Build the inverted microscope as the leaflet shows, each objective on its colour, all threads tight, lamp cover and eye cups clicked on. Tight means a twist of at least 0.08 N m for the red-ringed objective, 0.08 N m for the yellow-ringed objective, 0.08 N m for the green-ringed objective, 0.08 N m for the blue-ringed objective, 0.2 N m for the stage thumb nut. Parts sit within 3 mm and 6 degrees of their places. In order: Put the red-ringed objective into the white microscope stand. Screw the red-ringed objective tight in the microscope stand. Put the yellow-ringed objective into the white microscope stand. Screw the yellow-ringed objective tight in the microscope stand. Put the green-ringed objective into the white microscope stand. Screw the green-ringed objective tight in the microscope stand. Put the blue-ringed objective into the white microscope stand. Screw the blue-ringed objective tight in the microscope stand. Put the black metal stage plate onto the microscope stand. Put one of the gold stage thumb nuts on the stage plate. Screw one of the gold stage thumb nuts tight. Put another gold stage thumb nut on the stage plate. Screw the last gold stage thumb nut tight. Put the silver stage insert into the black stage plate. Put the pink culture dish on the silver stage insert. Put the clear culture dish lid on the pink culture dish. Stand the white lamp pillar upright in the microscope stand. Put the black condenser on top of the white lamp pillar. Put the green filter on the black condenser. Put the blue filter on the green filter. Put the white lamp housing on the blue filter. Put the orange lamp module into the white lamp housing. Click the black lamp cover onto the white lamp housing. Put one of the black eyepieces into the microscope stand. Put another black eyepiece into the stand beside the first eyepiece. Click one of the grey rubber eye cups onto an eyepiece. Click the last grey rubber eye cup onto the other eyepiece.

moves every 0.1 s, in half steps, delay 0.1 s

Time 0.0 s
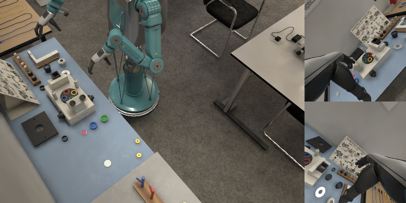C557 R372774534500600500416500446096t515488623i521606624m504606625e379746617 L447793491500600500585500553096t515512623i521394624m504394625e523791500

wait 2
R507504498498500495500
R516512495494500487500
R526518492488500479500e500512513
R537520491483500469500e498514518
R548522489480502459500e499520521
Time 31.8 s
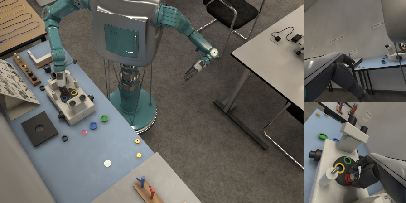C557 R391838481501600501502501400001t502534624i528557625m507545569e366774572 L577829513432567471521556580096t515512623i521394624m504394625e564778574

Rt508504499i496495498
Ri495495498
Rt509504498i494495497
Rt510505498i494495497
Rt511506498i494494497
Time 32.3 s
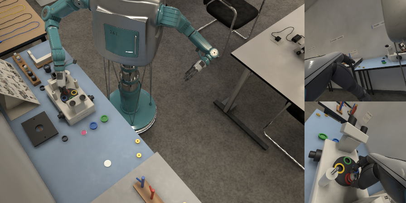C557 R391838481501600501502501400006t506531624i523560626m507545569e366774572 L577829513432567471521556580096t515512623i521394624m504394625e564778574

Ri495493498
Rt508508498i496493498
Rt504500500i497500500
Rt503497500i499503500
Rt502496500i500504500
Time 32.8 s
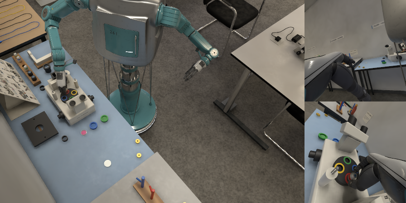C557 R390838481501600501502501400011t514528625i516563626m507545569e366774572 L577829513432567471521556580096t515512623i521394624m504394625e564778574

Rt498497500i503503500
Rt491500500i508500500
Rt486504500i512496500
Rt486507500i512493500
Rt493508499i507493499
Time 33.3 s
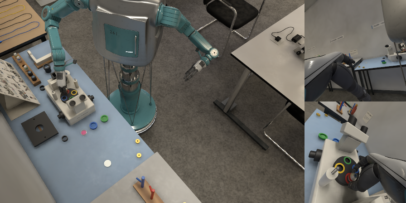C557 R391838481501600501502501400013t505526625i526564626m507545569e366774572 L577829513432567471521556580096t515512623i521394624m504394625e564778574

Rt500509499i500492498
Rt506509499i495491498
Rt507508499i495491498
Rt507504500i496494499
Rt507503500i496495498
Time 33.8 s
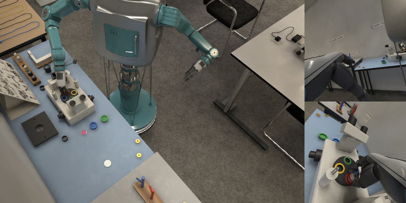C557 R391838481501600501502501400000t503536624i528556626m507545569e366774572 L577829513432567471521556580096t515512623i521394624m504394625e564778574

Rt508502500i495496498
Rt508503499i494496498
Rt509503499i494495498
Rt510505498i494494497
Rt510506498i495493497
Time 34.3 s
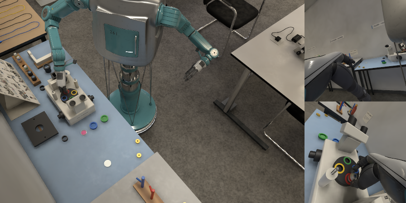C557 R391838481501600501502501400007t508530625i522561626m507545569e366774572 L577829513432567471521556580096t515512623i521394624m504394625e564778574

Rt509507498i496493497
hold
Rt503498500i498502500
Rt501496500i499504500
Rt499496500i501504500
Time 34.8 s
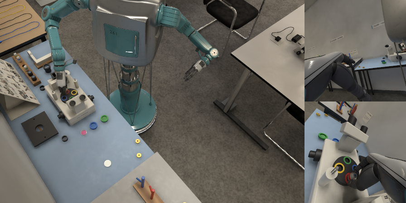C557 R390838481501600501502501400011t515528625i515564626m507545569e366774572 L577829513432567471521556580096t515512623i521394624m504394625e564778574

Rt494498500i506501500
Rt488502500i511498500
Rt486506500i513494500
Rt490508500i510493500
Rt497508499i503492499
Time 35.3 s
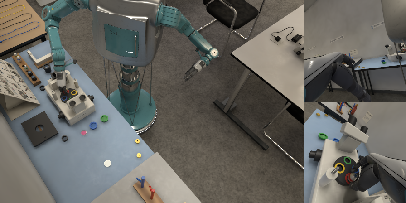C557 R391838481501600501502501400011t502528625i528563626m507545569e366774572 L577829513432567471521556580096t515512623i521394624m504394625e564778574

Rt504509499i497491498
Rt507509499i494491498
Rt507505500i495494499
Rt507504500
Rt508504500i496495498
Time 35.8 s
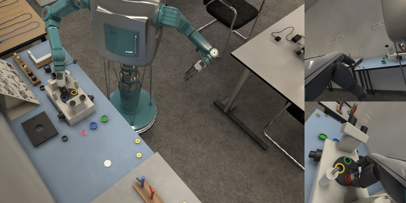C557 R391838481501600501502501400002t502534624i527557626m507545569e366774572 L577829513432567471521556580096t515512623i521394624m504394625e564778574

Rt509504499i495495497
Rt510504498i494495497
Rt511505498i494495497
Rt510506498i494494498
Rt509507498i495493498
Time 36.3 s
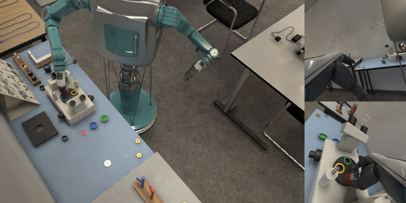C557 R391838481501600501502501400008t509529624i521561626m507545569e366774572 L577829513432567471521556580096t515512623i521394624m504394625e564778574

Rt508508498
Rt504499500i498500500
Rt501496500i499503500
Ri500504499
Rt496498499i504502499
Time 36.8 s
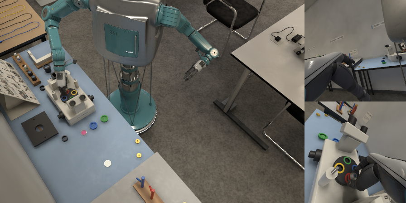C557 R391838481501600501502501400013t515526625i515564626m507545569e366774572 L577829513432567471521556580096t515512623i521394624m504394625e564778574

Rt490501500i509499500
Rt486505500i513495500
Rt487507500i512494500
Rt495508500i506493500
Rt502509499i499492499
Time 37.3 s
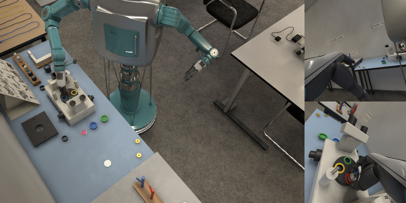C557 R391838481501600501502501400008t500530624i530561626m507545569e366774572 L577829513432567471521556580096t515512623i521394624m504394625e564778574

Rt507509499i495491498
Rt508506500i495493498
Rt507504500
Rt507504499i495495498
Rt508504499i495495498
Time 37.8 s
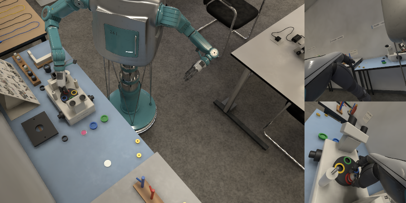C557 R391838481501600501502501400002t503534625i528557626m507545569e366774572 L577829513432567471521556580096t515512623i521394624m504394625e564778574

Rt509504499i494495498
Rt510505499i494495498
Rt510505498i494494497
Rt510507498i495494497
Ri496493498
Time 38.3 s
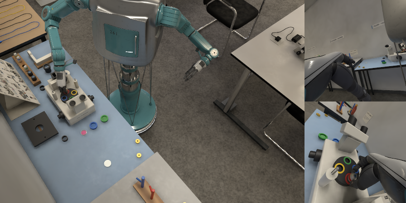C557 R391838481501600501502501400009t510529625i520562626m507545569e366774572 L577829513432567471521556580096t515512623i521394624m504394625e564778574

Rt504500500i496500500
Rt503498500i498502500
Rt502496499i500504499
Rt499497499i502503499
Rt493499500i508501500
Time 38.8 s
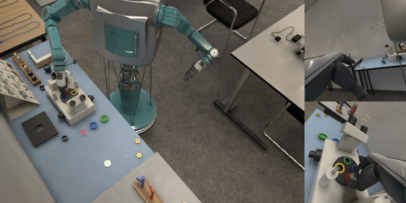C557 R391838481501600501502501400014t515526624i516565626m507545569e366774572 L577829513432567471521556580096t515512623i521394624m504394625e564778574

Rt487503500i512497500
Rt486507500i513493500
Rt491508500i508492500
Rt499508500i501492499
Rt505509499i496491498
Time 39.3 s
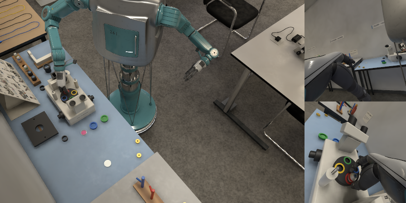C557 R391838481501600501502501400006t500531624i530559626m507545569e366774572 L577829513432567471521556580096t515512623i521394624m504394625e564778574

Rt507509499i494491498
Rt507505500i495494499
Rt507503500
Rt508503500i496495498
Rt508503499i495495497
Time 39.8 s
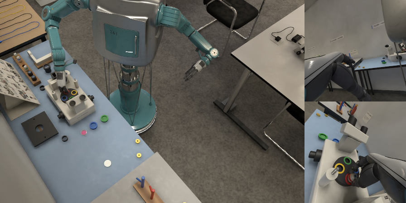C557 R391838481501600501502501400002t504534624i527558626m507545569e366774572 L577829513432567471521556580096t515512623i521394624m504394625e564778574

Rt509504498i494495497
Rt510504498i494495497
Rt510506498i494494497
Rt509507498i495493497
Ri497492498
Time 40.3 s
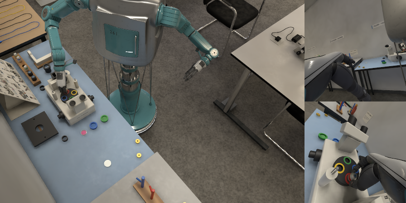C557 R390838481501600501502501400009t512529624i518562626m507545569e366774572 L577829513432567471521556580096t515512623i521394624m504394625e564778574

Rt503499500i498501500
Rt501496500i499504500
Rt500496500i501504500
Rt495498500i505502500
Rt489501500i510498500
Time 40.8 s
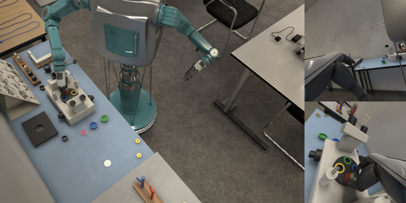C557 R391838481501600501502501400015t515525624i516566626m507545569e366774572 L577829513432567471521556580096t515512623i521394624m504394625e564778574

Rt486505500i513494500
Rt489507500i510493500
Rt496508499i505493499
Rt503509499i498492498
R500502500t507509499i495491498
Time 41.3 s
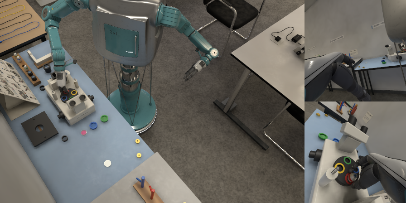C557 R391838481501600501502501400004t500532624i530558625m507545569e366774572 L577829513432567471521556580096t515512623i521394624m504394625e564778574

Rt507505500
Rt507504500i496494499
Rt508504499i496495498
Rt509504499i495496498
Rt509504499i494496498
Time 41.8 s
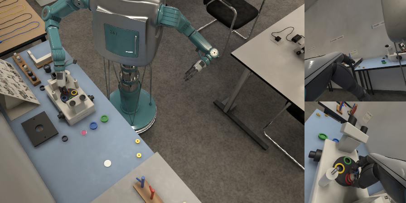C557 R391838481501600501502501400003t503533624i527557626m507545569e366774572 L577829513432567471521556580096t515512623i521394624m504394625e564778574

Rt510505499i494495498
Rt510506498i494494497
Rt510507498i495493497
Rt509508498i496493498
Rt504500500i497500500
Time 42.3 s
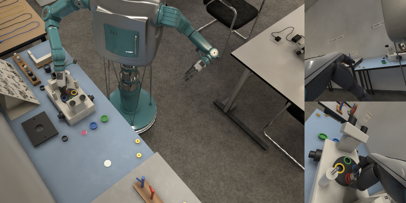C557 R391839481501600501502501400010t512529624i518562626m507545569e366774572 L577829513432567471521556580096t515512623i521394624m504394625e564778574

Rt502497500i498503500
Rt501496500i500504500
R500500500t498497499i503502499
Rt492500500i509500500
Rt487504500i513496500
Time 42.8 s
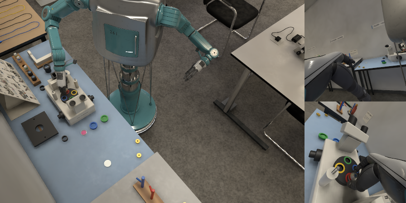C557 R391839481501600501502501400015t514525624i517566626m507545569e366774572 L577829513432567471521556580096t515512623i521394624m504394625e564778574

Rt486507500i512494500
Rt493508500i507493500
Rt500508500i500492499
Rt506509499i495491498
Rt507508499i495491498
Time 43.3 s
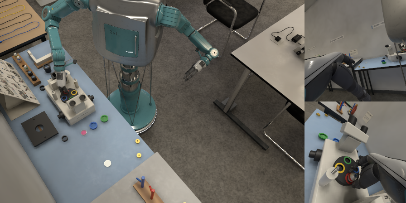C557 R391839481501600501502501400004t501533624i530558626m507545569e366774572 L577829513432567471521556580096t515512623i521394624m504394625e564778574

Rt507504499i496494498
Rt507504500i496495498
Rt508503500i495495498
Rt509504499i494495498
Rt510504498i494495497
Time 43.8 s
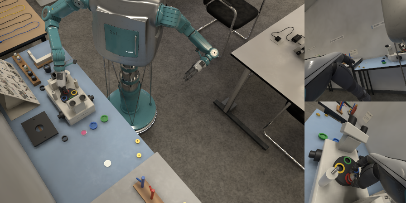C557 R391839481501600501502501400003t504533624i526558626m507545569e366774572 L577829513432567471521556580096t515512623i521394624m504394625e564778574

Rt510505498i493495497
Rt509506498
Rt508507498i495493498
Rt507508498
Rt503498500i498501500
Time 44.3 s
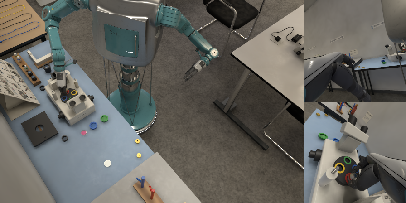C557 R391839481501600501502501400010t513528624i516563626m507545569e366774572 L577829513432567471521556580096t515512623i521394624m504394625e564778574

Rt502496500i500504500
Rt499496500i502504500
Rt494498500i507501500
Rt488502500i511498500
Rt486506500i513494500
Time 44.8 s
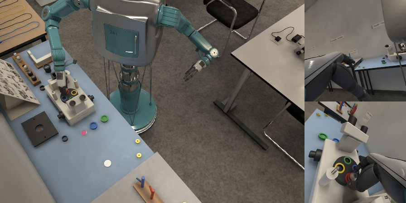C557 R391839481501600501502501400016t512524625i520566626m507545569e366774572 L577829513432567471521556580096t515512623i521394624m504394625e564778574

Rt490508499i509493499
Rt497508499i503492499
Rt504509499i497491498
Rt507509499i495491498
Rt507505500i495494498
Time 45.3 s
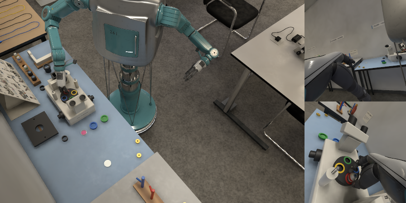C557 R391839481501600501502501400002t502534624i529557625m507545569e366774572 L577829513432567471521556580096t515512623i521394624m504394625e564778574

hold
Rt507503500i495495498
Rt508503499i495496498
Rt509503499i494496498
Rt510504499i494495498
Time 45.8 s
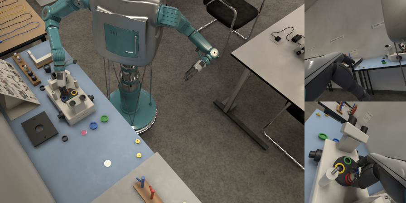C557 R391838481501600501502501400005t506532624i525559626m507545569e366774572 L577829513432567471521556580096t515512623i521394624m504394625e564778574

Rt509505498i494494497
Rt509507498i495493498
hold
Rt503499500i497500500
Rt501496500i499503500
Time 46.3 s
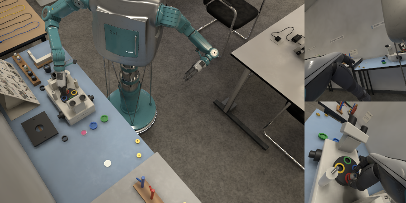C557 R390839481501600501502501400010t515529625i516563626m507545569e366774572 L577829513432567471521556580096t515512623i521394624m504394625e564778574

Ri500504499
Rt496497499i504502499
Rt490501500i509499500
Rt486505500i513495500
Rt487507500i512494500
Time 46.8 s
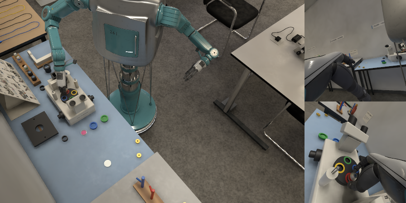C557 R391839481501600501502501400015t509525624i522565626m507545569e366774572 L577829513432567471521556580096t515512623i521394624m504394625e564778574

Rt494508500i505493500
Rt502509499i499492499
Rt507509499i495491498
Rt508506499i495493498
Rt507504500
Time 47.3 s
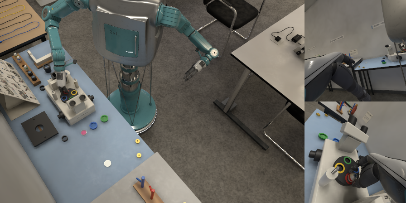C557 R391839481501600501502501400001t502535624i528557626m507545569e366774572 L577829513432567471521556580096t515512623i521394624m504394625e564778574

Rt507504500i495495498
Rt508504499i495495498
Rt509504499i494495498
Rt510504498i494495497
Rt510505498i494494497
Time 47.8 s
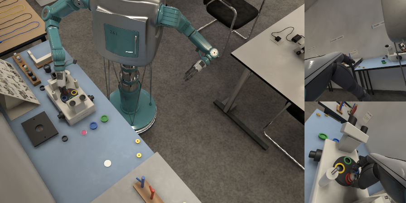C557 R391839481501600501502501400006t506531624i523560626m507545569e366774572 L577829513432567471521556580096t515512623i521394624m504394625e564778574

Rt510507498i495493497
Rt508508498i496492498
Rt504500500i497500500
Rt502497500i499502500
Rt501496500i500504500
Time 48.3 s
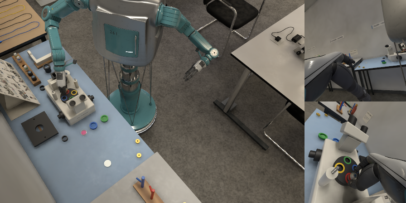C557 R391839481501600501502501400011t514528625i515563626m507545569e366774572 L577829513432567471521556580096t515512623i521394624m504394625e564778574

Rt498497500i502503500
Rt493499500i508501500
Rt487503500i512496500
Rt486507500i513493500
Rt491508499i508493499
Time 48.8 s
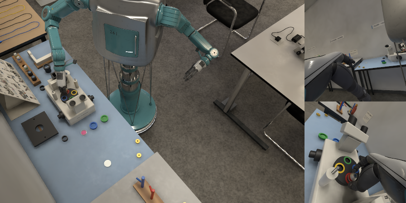C557 R391839481501600501502501400013t506526625i525564626m507545569e366774572 L577829513432567471521556580096t515512623i521394624m504394625e564778574

Rt499508500i501492499
Rt505509499i496491498
Rt507509499i494491498
Rt507505500i495494499
Rt507504500i496495498
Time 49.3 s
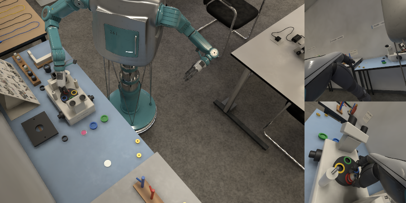C557 R391839481501600501502501400001t502535624i528557626m507545569e366774572 L577829513432567471521556580096t515512623i521394624m504394625e564778574

Rt508503500i496495498
Rt509504498i495495497
Rt510504498i494495497
Rt511505498i494495497
Rt510506498i494494497
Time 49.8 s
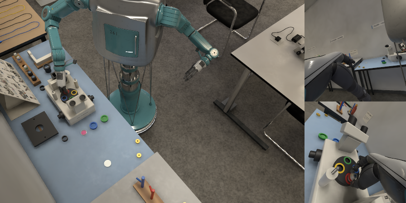C557 R391839481501600501502501400007t507530624i522561626m507545569e366774572 L577829513432567471521556580096t515512623i521394624m504394625e564778574

Rt509507498i495493498
hold
Rt503499500i498501500
Rt501496500i499503500
Rt500496500i501504500
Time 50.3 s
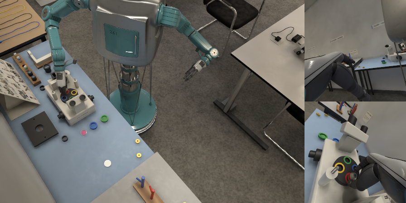C557 R390839481501600501502501400011t515528624i515563626m507545569e366774572 L577829513432567471521556580096t515512623i521394624m504394625e564778574

Rt495498500i505502500
Rt490501500i511498500
Rt486505500i513494500
Rt489508500i511493500
Rt495508499i504493499
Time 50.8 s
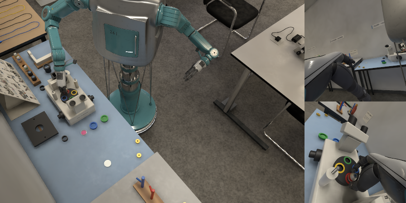C557 R391839481501600501502501400011t503527625i527563626m507545569e366774572 L577829513432567471521556580096t515512623i521394624m504394625e564778574

Rt503509499i498492498
Rt507509499i495491498
Rt507505500i495493499
Rt507504500i496494499
Rt507504500i495495498
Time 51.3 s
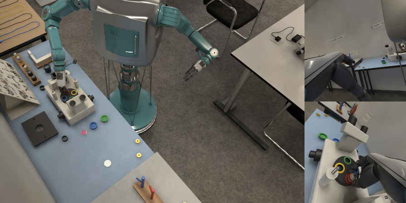C557 R391838481501600501502501400002t502534624i528557626m507545569e366774572 L577829513432567471521556580096t515512623i521394624m504394625e564778574

Rt509504499i495495497
Rt509504499i494495497
Rt510505498i494495497
Rt510506498i494494497
Rt510507498i495493498
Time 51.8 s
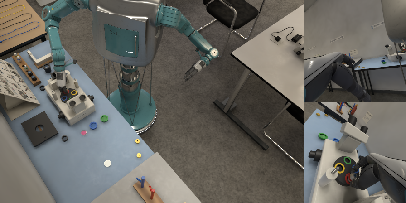C557 R391839481501600501502501400008t509530624i521561626m507545569e366774572 L577829513432567471521556580096t515512623i521394624m504394625e564778574

Ri496492498
Rt504500500i497500500
Rt502497500i499503500
Rt501496499i500504499
Rt497497499i503503499
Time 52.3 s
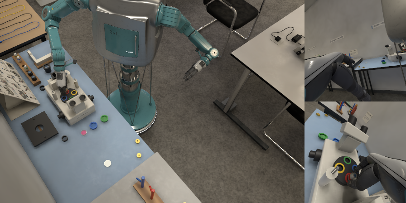C557 R391839481501600501502501400013t515527625i515564626m507545569e366774572 L577829513432567471521556580096t515512623i521394624m504394625e564778574

Rt491500500i508500500
Rt487504500i513496500
Rt487507500i513493500
Rt493508500i507493500
Rt500508500i500492499
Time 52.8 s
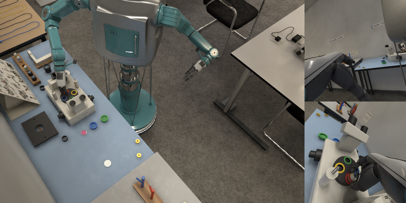C557 R391839481501600501502501400009t501529624i530561626m507545569e366774572 L577829513432567471521556580096t515512623i521394624m504394625e564778574

Rt506509499i495491498
Rt507508499i495491498
Rt507505500i496494499
Rt507504500i495495498
Rt508504500
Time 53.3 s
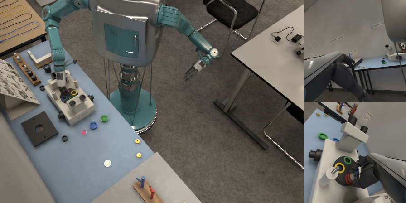C557 R391838481501600501502501400002t503534624i528557626m507545569e366774572 L577829513432567471521556580096t515512623i521394624m504394625e564778574

Rt509504499i494495498
Rt510504498i494495497
Rt511505498i494495497
Rt510506498i494493497
Rt508507498i495492498
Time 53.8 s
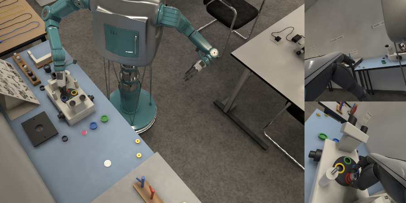C557 R391839481501600501502501400009t510529624i520562626m507545569e366774572 L577829513432567471521556580096t515512623i521394624m504394625e564778574

Rt506508498i497492498
Rt502498500i498501500
Rt501496500i500504500
Rt499496500i502504500
Rt494498500i507502500
